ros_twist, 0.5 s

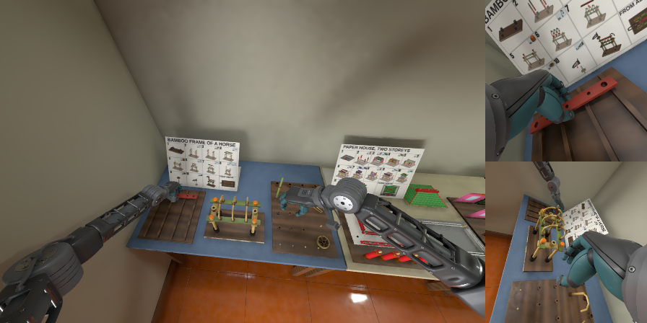R 505 -150 280, 0 0 -100, 48 88 0, 36, tips 15 21 125, 23 72 126, 7 72 126, -10 40 66. L 648 411 36, 1 0 -100, -100 -2 -1, 20, tips 15 -30 125, 24 -64 126, 7 -65 126, -10 -41 59. Base. Camera 237 7 855, 64 6 -76, 9 -100 0

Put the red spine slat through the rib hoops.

right_twist: {linear: {x: 0.000, y: 0.000, z: 0.000}, angular: {x: 0.00, y: 0.00, z: 0.00}}
right_gripper: {position: 0.036}
right_thumb: {thumb_x: 0.000, thumb_y: 0.000, thumb_z: 0.000}
right_index: {index_x: 0.000, index_y: 0.000, index_z: 0.000}
right_middle: {middle_x: 0.000, middle_y: 0.000, middle_z: 0.000}
right_ring: {ring_x: 0.000, ring_y: 0.000, ring_z: 0.000}
left_twist: {linear: {x: -0.006, y: -0.089, z: 0.191}, angular: {x: 0.00, y: 0.00, z: 0.00}}
left_gripper: {position: 0.005}
left_thumb: {thumb_x: 0.000, thumb_y: 0.000, thumb_z: 0.000}
left_index: {index_x: 0.000, index_y: 0.000, index_z: 0.000}
left_middle: {middle_x: 0.000, middle_y: 0.000, middle_z: 0.000}
left_ring: {ring_x: -0.001, ring_y: -0.002, ring_z: -0.001}
cmd_vel: {linear: {x: 0.000, y: 0.000}, angular: {z: 0.000}}
